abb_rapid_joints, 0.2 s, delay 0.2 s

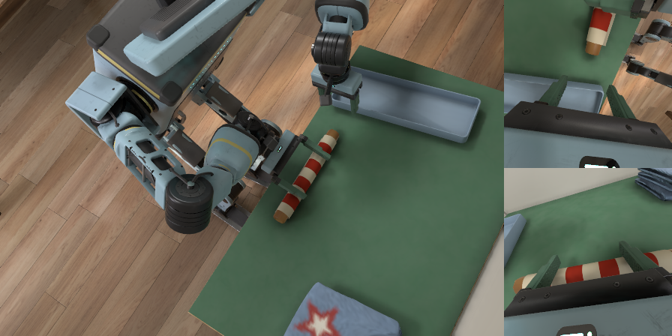R joints 132 19 -123 133 17 -97 -55, 504 -75 38, 91 4 -41, 4 -100 0, 110. L joints 148 30 -109 109 -71 77 -13, 473 109 93, -1 -1 -100, -100 -6 1, 73. Torso joints 308. Base. Camera 939 -488 1206, -43 26 -86, 79 57 -23
T_ROB_R: MoveAbsJ [131.8,19.5,-123.0,132.7,16.6,-96.7,-55.5], vmax, fine, tool0;
T_ROB_R: g_MoveTo 109.8;
T_ROB_L: MoveAbsJ [147.9,29.6,-109.3,108.6,-71.3,77.2,-13.1], vmax, fine, tool0;
T_ROB_L: g_MoveTo 73.3;
Set_torso [308.4];
Set_base [0.0,0.0,0.0];

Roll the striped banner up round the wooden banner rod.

T_ROB_R: MoveAbsJ [131.6,17.9,-121.8,139.3,18.6,-104.5,-53.5], vmax, fine, tool0;
T_ROB_R: g_MoveTo 110.0;
T_ROB_L: MoveAbsJ [147.7,29.5,-109.4,108.5,-71.4,77.2,-13.1], vmax, fine, tool0;
Set_torso [309.5];
